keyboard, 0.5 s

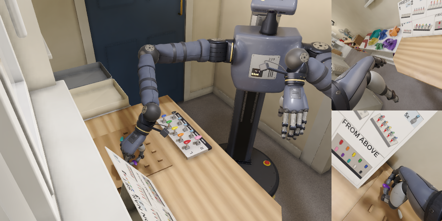R -140 805 740, -2 100 -1, -76 -2 -65, 3, tips 18 33 107, 18 58 108, 7 44 67, -9 41 59, -21 40 53. L 390 597 720, 0 100 0, 18 0 98, 96, tips 15 12 123, 21 -106 124, 4 -106 125, -13 -107 122, -28 -104 102. Base. Camera 873, -1 59 81, 100 2 0

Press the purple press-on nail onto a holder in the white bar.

R> d51 r11 w42 q21 x3 middle 0 0 -2 ring -1 1 0 little 0 1 -2
